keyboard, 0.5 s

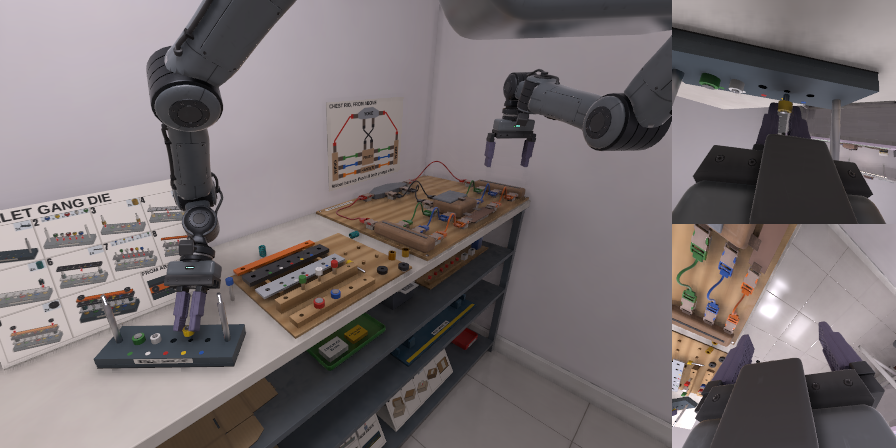R 501 235 962, 0 100 0, 100 0 -8, 94. L -299 429 502, 0 71 -71, 100 0 0, 18. Base. Camera 490, -1 40 92, 100 2 0

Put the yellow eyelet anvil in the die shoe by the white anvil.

L> a1 f5 s2 x18
